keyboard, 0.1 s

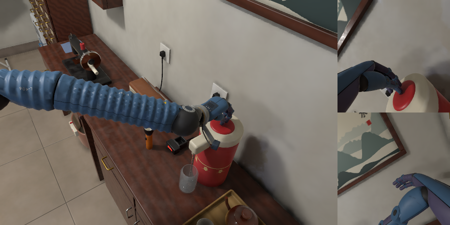R 451 349 80, -14 24 96, 99 -3 15, 116, tips 15 -27 139, 23 111 142, 6 111 142, -11 111 137. L 212 599 585, 39 84 37, -61 53 -59, 0, tips 15 -36 143, 23 -50 142, 6 -50 142, -10 -51 137. Camera 1722, 3 69 72, 100 -4 0

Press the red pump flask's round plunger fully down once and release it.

L> f2 z3
